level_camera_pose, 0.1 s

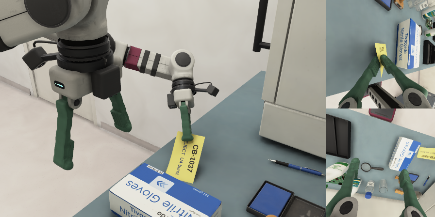R -98 271 393, 0 100 0, 60 0 80, 100. L 66 488 721, 7 72 -69, -17 -67 -72, 1. Camera 1460, 0 49 87, 100 0 0
R476568348500600500560500580100 L517622430507572431483433428001

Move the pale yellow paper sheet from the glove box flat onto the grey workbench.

L517628433507573432483433428000
